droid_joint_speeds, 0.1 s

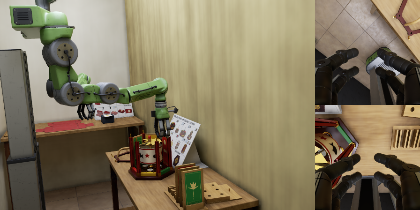R joints -20 7 65 24 140 118 -110, 545 -24 257, 1 1 -100, 1 -100 -1, 22, tips 18 -19 147, 18 19 147, -18 19 146, -18 -19 146. L joints 70 -16 77 46 128 138 -167, 219 590 289, 0 0 -100, 71 -71 0, 30, tips 18 23 147, 18 -23 147, -18 -23 147, -18 23 147. Torso joints 847. Base. Camera 54 -1530 642, 30 94 -14, 95 -31 -6

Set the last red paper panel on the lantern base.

[0.05, -0.17, 0.15, 0.07, -0.02, 0.04, -0.08, 0.82, 0.000, 0.000, 0.000, 0.000, 0.000, 0.000, 0.000, 0.000, 0.000, 0.000, 0.000, 0.000, 0.06, -0.08, 0.06, 0.04, 0.00, 0.02, -0.07, 0.76, 0.000, 0.000, 0.000, 0.000, 0.000, 0.000, 0.000, 0.000, 0.000, 0.000, 0.000, 0.000, 0.000, 0.004, 0.001, 0.00]
